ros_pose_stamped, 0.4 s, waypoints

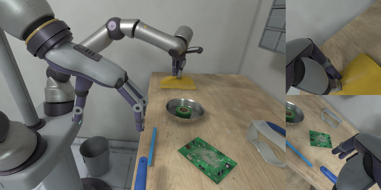R 382 -278 188, 0 0 -100, 100 2 0, 106, tips 16 -12 136, 28 115 137, 6 116 138, -18 116 134. L 653 287 60, 0 0 -100, -13 -99 0, 0, tips 16 -40 138, 23 -57 139, 5 -56 139, -12 -53 134. Camera 453 -533 372, 0 88 -47, 100 0 0
right_pose: {position: {x: 0.3815, y: -0.2784, z: 0.1881}, orientation: {x: -0.700, y: -0.715, z: 0.002, w: 0.001}}
right_gripper: {position: 0.1056}
right_thumb: {thumb_x: 0.0164, thumb_y: -0.0122, thumb_z: 0.1357}
right_index: {index_x: 0.0284, index_y: 0.1147, index_z: 0.1373}
right_middle: {middle_x: 0.0055, middle_y: 0.1158, middle_z: 0.1379}
right_ring: {ring_x: -0.0176, ring_y: 0.1158, ring_z: 0.1339}
left_pose: {position: {x: 0.6530, y: 0.2869, z: 0.0601}, orientation: {x: 0.998, y: -0.064, z: -0.002, w: 0.002}}
left_gripper: {position: 0.0000}
left_thumb: {thumb_x: 0.0164, thumb_y: -0.0405, thumb_z: 0.1382}
left_index: {index_x: 0.0229, index_y: -0.0569, index_z: 0.1387}
left_middle: {middle_x: 0.0055, middle_y: -0.0562, middle_z: 0.1388}
left_ring: {ring_x: -0.0119, ring_y: -0.0527, ring_z: 0.1336}

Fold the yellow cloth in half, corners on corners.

right_pose: {position: {x: 0.3814, y: -0.2783, z: 0.1881}, orientation: {x: -0.699, y: -0.715, z: 0.002, w: 0.002}}
left_pose: {position: {x: 0.6524, y: 0.2830, z: 0.0651}, orientation: {x: 0.998, y: -0.064, z: -0.002, w: 0.002}}
left_gripper: {position: 0.0001}
left_thumb: {thumb_x: 0.0203, thumb_y: -0.0750, thumb_z: 0.1233}
left_index: {index_x: 0.0209, index_y: -0.0379, index_z: 0.1297}
left_middle: {middle_x: 0.0055, middle_y: -0.0456, middle_z: 0.1335}
left_ring: {ring_x: -0.0121, ring_y: -0.0525, ring_z: 0.1335}
